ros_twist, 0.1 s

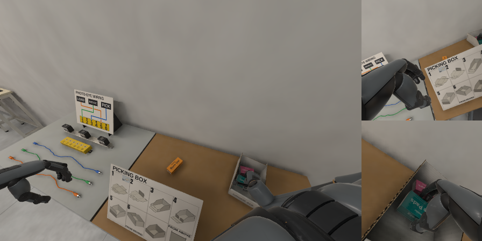R 257 -508 33, 6 -10 -99, 54 -84 11, 64, tips 17 6 123, 27 87 125, 6 87 125, -16 87 121. L 423 251 368, -16 -20 -97, -78 63 0, 43, tips 17 -17 123, 26 -76 125, 6 -76 124, -15 -77 121. Base. Camera 129 -35 759, 70 -31 -64, -41 -91 0

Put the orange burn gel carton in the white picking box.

right_twist: {linear: {x: -0.005, y: -0.003, z: 0.045}, angular: {x: -0.75, y: -0.48, z: 0.00}}
right_gripper: {position: 0.064}
right_thumb: {thumb_x: 0.000, thumb_y: 0.000, thumb_z: 0.000}
right_index: {index_x: 0.000, index_y: 0.000, index_z: 0.000}
right_middle: {middle_x: 0.000, middle_y: 0.000, middle_z: 0.000}
right_ring: {ring_x: 0.000, ring_y: 0.000, ring_z: 0.000}
left_twist: {linear: {x: 0.000, y: 0.000, z: 0.000}, angular: {x: 0.00, y: 0.00, z: 0.00}}
left_gripper: {position: 0.043}
left_thumb: {thumb_x: 0.000, thumb_y: 0.000, thumb_z: 0.000}
left_index: {index_x: 0.000, index_y: 0.000, index_z: 0.000}
left_middle: {middle_x: 0.000, middle_y: 0.000, middle_z: 0.000}
left_ring: {ring_x: 0.000, ring_y: 0.000, ring_z: 0.000}
cmd_vel: {linear: {x: 0.000, y: 0.000}, angular: {z: 0.00}}
